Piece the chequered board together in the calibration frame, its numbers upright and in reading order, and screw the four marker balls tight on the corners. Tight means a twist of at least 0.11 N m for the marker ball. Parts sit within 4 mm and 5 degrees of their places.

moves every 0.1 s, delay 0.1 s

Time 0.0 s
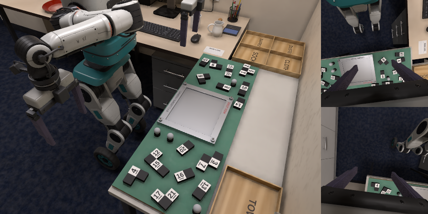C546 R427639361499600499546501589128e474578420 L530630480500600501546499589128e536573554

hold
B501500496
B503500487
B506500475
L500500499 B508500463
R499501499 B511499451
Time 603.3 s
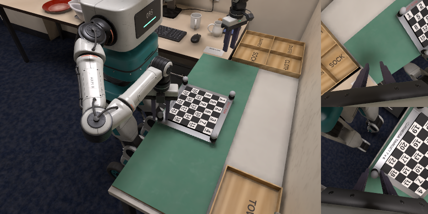C546 R497686411497600500600503495041e453627354 L587663509500600499416500445040e557605577

R500500500500500500496
hold
R500500500500500500496
hold
R500500500500500500496
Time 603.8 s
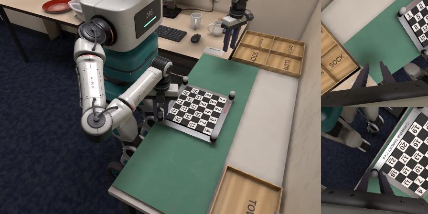C546 R497686411497600500600503495030e453627354 L587663509500600499416500445040e557605577

hold
R500500500500500499496
hold
hold
hold
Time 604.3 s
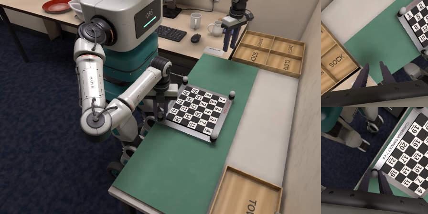C546 R497686411498600500600502495026e452627353 L587663509500600499416500445040e557605577

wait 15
R500500500500509501500
R500500500500525501500
R500500500500536500500
R500500500500539500500
R500500500500539500500
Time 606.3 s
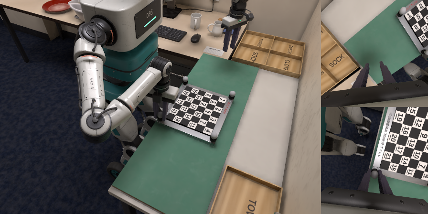C546 R497686411498600501586503449026e452629354 L587663509500600499416499445040e557605577

R500500500499539500500
R500500500500538500500
R500500500500538500500
R500500500500539500500
R500500500500539500500
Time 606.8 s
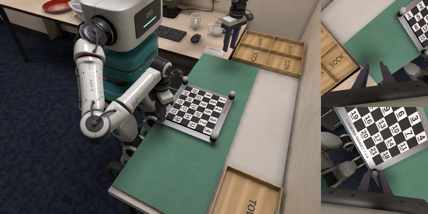C546 R497686412499600502529503404026e450632355 L587663509500600499416499445040e557605577

R500500500499539500500
R500500500500539500500
R500500500500539500500
R500500500500539500500
R500500500500539500500
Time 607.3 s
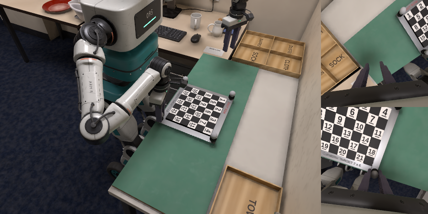C546 R497686413501600502456502410026e449635357 L587663509500600499416499445040e557605577

R500500500499539501500
R500500500500539500500
R500500500500539500500
R500500500500538500500
R500500500500539500500
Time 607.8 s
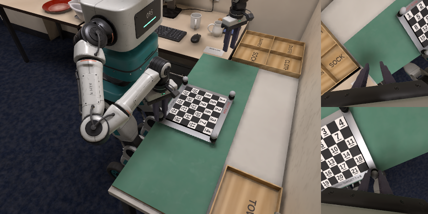C546 R498686413502600501407502464026e448639359 L587663509500600499416499445040e557605577

R500500500499539500500
R500500500499530500500
R500500500500514500500
hold
hold
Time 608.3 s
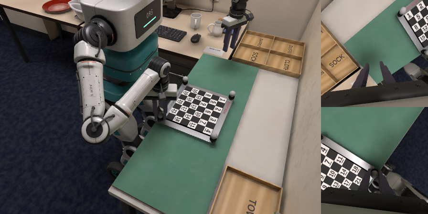C546 R498686413502600500400502506026e448642360 L587663509500600499416500445040e557605577

R500500500500500500515e499508505
hold
hold
hold
hold
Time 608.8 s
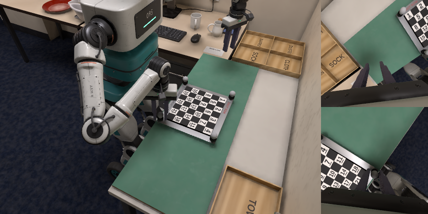C546 R498686413502600500400502506041e448644362 L587663509500600499416500445040e557605577

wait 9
R500500500500500500496
hold
hold
hold
hold
R500500500500500500496
hold
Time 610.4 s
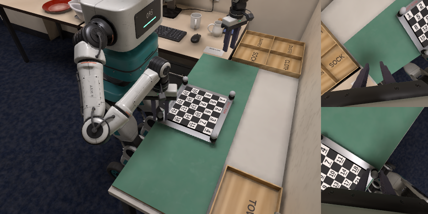C546 R498686413502600500400502506033e448644362 L587663509500600499416500445040e557605577

R500500500500500500496
hold
R500500500500500500496
hold
R500500500500500500496
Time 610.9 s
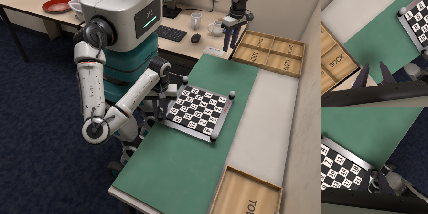C546 R498686413502600500400502506026e448644362 L587663509500600499416500445040e557605577

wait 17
R500500500500500500515
hold
hold
hold
hold
hold
hold
hold
hold
hold
hold
hold
hold
hold
R500500500500493500500
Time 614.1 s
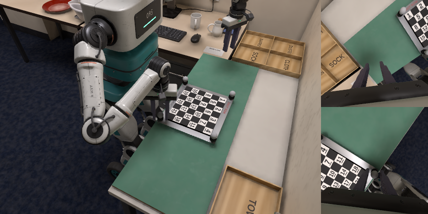C546 R498686413502600500400502506041e448644362 L587663509500600499416500445040e557605577

R500500500500481500500
R500500500500472500500
R500500500500470500500
R500500500500470500500
R500500500500470500500
